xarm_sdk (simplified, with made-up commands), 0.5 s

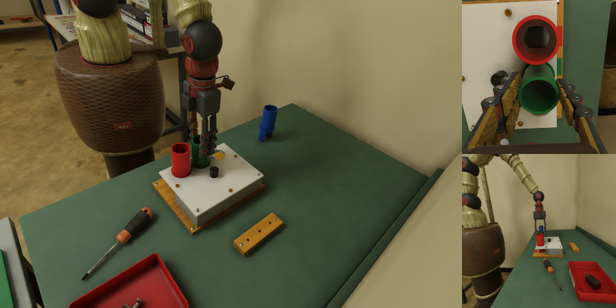R 497 191 132, -1 -1 -100, -96 -29 1, 48. Base. Camera 1033 9 581, -68 36 -64, 40 91 9
arm.set_servo_cartesian([497.4, 191.5, 132.4, 179.3, -0.1, -73.0])
arm.set_gripper_position(312)
base.move(0.0, 0.0, 0.0)

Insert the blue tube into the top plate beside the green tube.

arm.set_servo_cartesian([497.6, 191.2, 134.6, 179.2, -0.1, -72.5])
arm.set_gripper_position(436)
base.move(-0.1, -0.1, 0.0)
